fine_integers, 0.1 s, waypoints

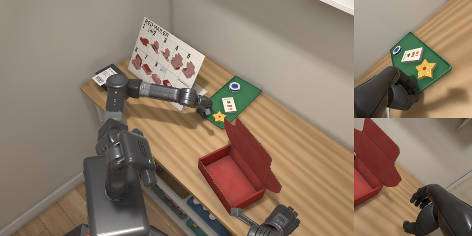R 513 -181 1031, 20 12 -97, 83 50 23, 44, tips 15 17 124, 21 77 125, 4 76 125, -12 77 121, -27 79 110. L 492 452 819, 0 0 -100, -87 -50 0, 0, tips 15 -39 124, 21 -53 125, 4 -53 125, -13 -51 121, -28 -50 109. Base. Camera 122 -486 2045, 15 61 -78, 97 -25 -1
51325,-18101,103089,14823,26207,3038,4397,1513,1744,12449,2139,7668,12524,389,7612,12518,-1208,7667,12117,-2710,7850,10969,49225,45239,81852,27183,-15741,70,0,1531,-3950,12403,2083,-5279,12539,435,-5265,12506,-1272,-5131,12127,-2769,-4973,10946,0,0,0

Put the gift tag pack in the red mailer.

51276,-18142,103042,14972,26094,3072,4251,1474,1799,12414,2135,7674,12521,392,7618,12514,-1212,7673,12113,-2703,7870,10967,48629,45485,81811,27041,-15952,64,0,1681,-5493,11809,2027,-4473,12213,401,-5014,12288,-1260,-4933,12085,-2755,-5093,10967,-30,-22,6
